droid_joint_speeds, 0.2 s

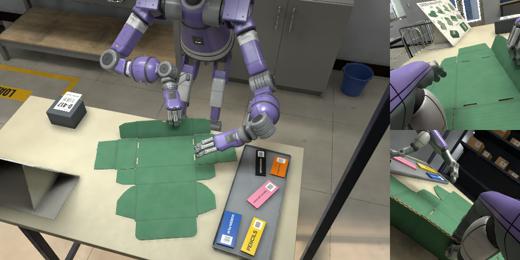R joints 74 31 -74 125 1 -72 62, 476 36 858, 34 15 -93, 84 38 38, 0, tips 15 39 123, 17 51 124, 5 51 124, -12 49 121. L joints 74 30 -11 63 81 -93 -45, 576 221 875, -19 -35 -92, -57 80 -18, 96, tips 15 36 107, 21 -129 107, 4 -130 108, -12 -131 105. Torso joints 389. Base. Camera 1414 398 1916, -64 -20 -74, -28 96 -2

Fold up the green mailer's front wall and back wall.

[0.00, 0.10, 0.06, 0.09, 0.08, 0.04, 0.00, 1.00, 0.000, 0.000, 0.000, 0.000, 0.000, 0.000, 0.000, 0.000, 0.000, 0.000, 0.000, 0.000, 0.11, -0.04, 0.09, -0.29, 0.11, -0.08, 0.36, 0.00, 0.000, 0.000, 0.000, 0.000, 0.000, 0.000, 0.000, 0.000, 0.000, 0.000, 0.000, 0.000, 0.000, 0.000, 0.000, 0.00]
